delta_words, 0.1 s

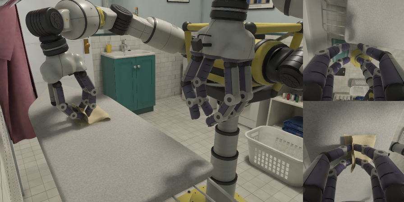R -279 335 837, 19 97 15, 76 -24 60, 0, tips 29 -14 233, 29 11 233, -29 13 233, -29 -11 232. L 157 240 580, -10 100 -1, -65 -5 76, 24, tips 29 25 235, 29 -25 234, -29 -25 234, -29 25 234. Camera 1253, 0 33 94, 100 1 0

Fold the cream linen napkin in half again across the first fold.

R right 0t500516491i500474486m500473486r500526487 L right 0 close 1t500500500i500500500m500500500r500501500
